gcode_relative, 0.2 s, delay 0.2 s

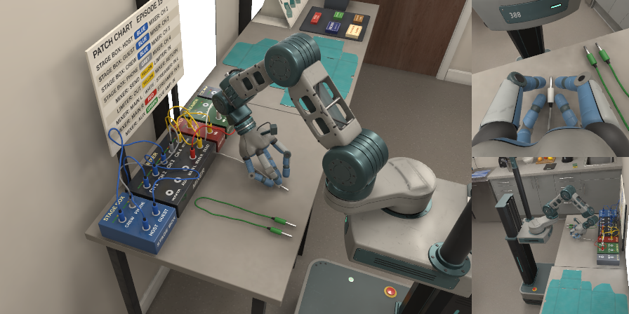R 388 2 883, -67 23 -71, 71 50 -50, 31, tips 0 -25 157, 25 0 157, 0 26 158, -25 0 157. Base. Camera 215 845 1758, 24 -69 -68, -94 -35 2

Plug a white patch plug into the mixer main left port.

G91 G1 X0.5 Y-0.4 Z-2.9 A0.0 B0.0 C0.0 S31.7
